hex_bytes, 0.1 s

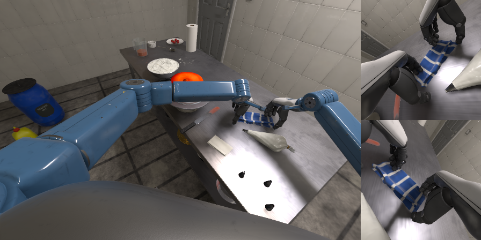R 536 628 559, 0 100 -3, -3 3 100, 78, tips 21 16 177, 30 116 178, 6 116 178, -18 117 173, -39 121 155. L 348 628 584, -2 100 -2, -63 -3 -78, 79, tips 21 -16 176, 30 -116 178, 6 -116 178, -18 -117 173, -40 -120 155. Camera 652, 0 75 67, 100 0 0

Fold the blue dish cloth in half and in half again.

8047F67FE8008008006D38008008008008008008008008008008008008008008008008008008008008006CC800800800800800800800800800800800800800800800
